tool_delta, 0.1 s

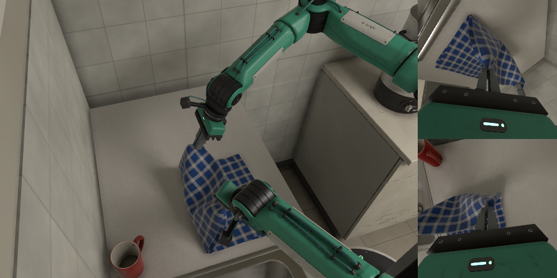R -27 772 660, -36 93 -11, -31 -1 95, 4. L 53 782 459, -22 85 47, -75 -46 48, 5. Camera 973, 1 75 66, 100 -1 0

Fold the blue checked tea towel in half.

R478502510500504500496 L490485514506512515499
